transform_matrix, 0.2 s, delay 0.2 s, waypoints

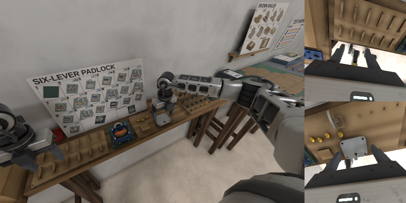R 468 -262 43, 0 0 -100, 6 -100 0, 91. L 412 207 92, 0 0 -100, 6 -100 0, 61. Base. Camera 117 -36 487, 70 -32 -64, -42 -91 0
right matrix: 0.998 0.058 0.002 0.468 0.058 -0.998 0.000 -0.262 0.002 0.000 -1.000 0.043; gripper: 0.091
left matrix: 0.998 0.060 -0.002 0.412 0.060 -0.998 0.001 0.207 -0.002 -0.001 -1.000 0.092; gripper: 0.061
base: 0.000 0.000 0.000

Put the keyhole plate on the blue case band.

right matrix: 0.998 0.066 0.001 0.470 0.066 -0.998 0.003 -0.259 0.001 -0.003 -1.000 0.029
left matrix: 0.998 0.058 -0.005 0.412 0.059 -0.998 0.004 0.207 -0.005 -0.004 -1.000 0.093
base: 0.000 0.000 0.001
